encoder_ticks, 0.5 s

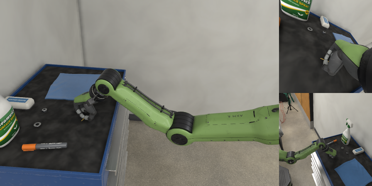R joints 56 18 67 -87 19, 706 -357 955, 3 1 -100, 86 -50 2, 0, tips 18 37 105, 19 51 107, 6 44 65, -10 42 57. Torso joints 628. Camera 501 216 1451, 0 -85 -53, -100 -4 6
2686,2256,2808,1055,2262,0,18,37,105,19,51,107,6,44,65,-10,42,57,628

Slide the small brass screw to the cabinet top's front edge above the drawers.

2594,2292,2994,928,2295,0,18,39,105,20,47,105,6,44,64,-10,42,58,627
